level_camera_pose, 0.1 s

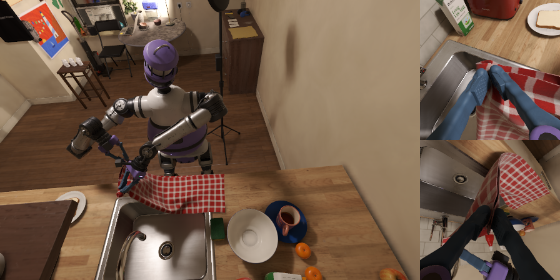R -468 755 513, 47 82 -31, 80 -26 54, 2. L -421 744 353, -62 58 -53, -65 0 76, 2. Camera 1004, -5 78 63, 100 6 0
R383689378547582469580474554002 L395686338438558447435500576002

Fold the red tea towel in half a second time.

R393684378546584472571484568000 L404682338440559447434500575000
